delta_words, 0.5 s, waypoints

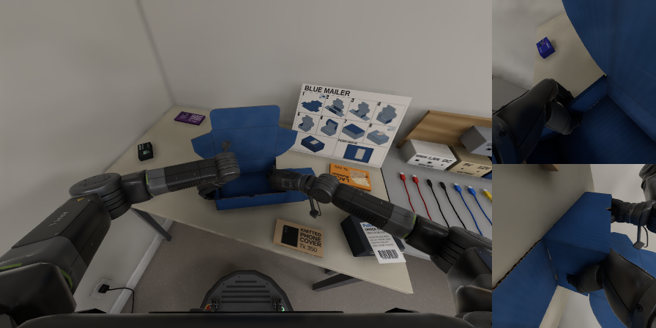R 116 572 418, -11 57 82, -99 2 -14, 0, tips 16 38 124, 22 51 126, 4 50 124, -13 48 122, -28 49 109. L -124 588 370, 18 97 17, 98 -17 -8, 5, tips 16 -29 124, 21 -50 125, 4 -48 124, -13 -47 122, -28 -49 110. Base. Head 0 49. Camera 1411, 0 76 65, 100 0 0

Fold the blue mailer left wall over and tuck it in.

R down 7 near 1 tipaway 1t499524489i497486494m500495497r501497499l500499500 L left 2 down 13 near 1 tipaway 0 close 5t500490498i500505499m500501499r500500500l500500500 B500500500 E500500
